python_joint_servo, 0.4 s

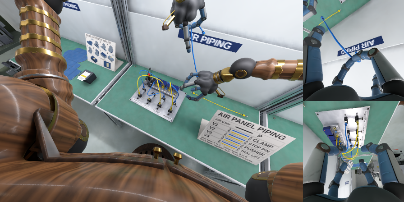R joints 60 109 -107 134 97 -33 -47, 542 -107 345, 15 52 -84, -45 80 41, 70, tips 0 -45 179, 45 0 179, 0 45 179, -44 0 179. L joints 37 108 -77 109 86 -64 -11, 731 -32 603, 49 -40 -77, 12 91 -39, 0, tips 0 7 164, 116 0 177, -1 -9 164, -129 0 171. Torso joints 444. Base. Camera 102 17 872, 49 13 -86, 25 -97 0
right.servo_j([1.049, 1.903, -1.860, 2.331, 1.694, -0.569, -0.822])
right.gripper.move(0.070)
right.move_thumb(0.000, -0.045, 0.179)
right.move_index(0.045, 0.000, 0.179)
right.move_middle(0.000, 0.045, 0.179)
right.move_ring(-0.044, 0.000, 0.179)
left.servo_j([0.652, 1.881, -1.345, 1.904, 1.510, -1.121, -0.196])
left.gripper.move(0.000)
left.move_thumb(0.000, 0.007, 0.164)
left.move_index(0.116, 0.000, 0.177)
left.move_middle(-0.001, -0.009, 0.164)
left.move_ring(-0.129, 0.000, 0.171)
torso.move(0.444)
base.move(0.000, 0.000, 0.000)

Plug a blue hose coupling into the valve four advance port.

right.servo_j([1.051, 1.833, -1.833, 2.167, 1.846, -0.661, -1.051])
left.servo_j([0.640, 1.859, -1.367, 1.868, 1.496, -1.109, -0.228])
left.move_thumb(0.000, -0.012, 0.146)
left.move_middle(0.000, 0.019, 0.137)
left.move_ring(-0.130, 0.000, 0.171)
